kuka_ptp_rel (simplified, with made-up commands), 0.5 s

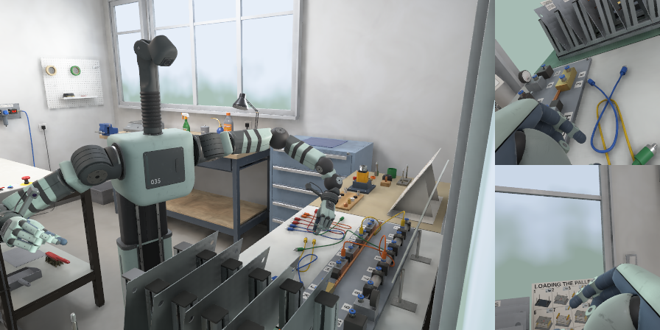R joints 147 124 58 120 37 -10 -53, 448 -386 320, 57 72 -41, 81 -37 46, 17, tips 13 19 105, 13 60 105, 5 37 62, -8 34 55. L joints 114 77 37 74 35 -54 -106, 420 442 84, -20 -36 -91, -79 61 -7, 16, tips 12 -19 104, 13 -59 105, 6 -37 62, -8 -34 55. Torso joints 790. Base. Camera 1168 -483 632, -75 61 -25, 63 78 -1

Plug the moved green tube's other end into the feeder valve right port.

R: PTP_REL {A1 -0.10, A2 0.19, A3 0.25, A4 0.12, A5 0.12, A6 -0.09, A7 -0.01}
R: GRIP(16.6)
L: PTP_REL {A1 -30.22, A2 -12.44, A3 11.52, A4 -23.67, A5 -17.04, A6 -24.29, A7 16.17}
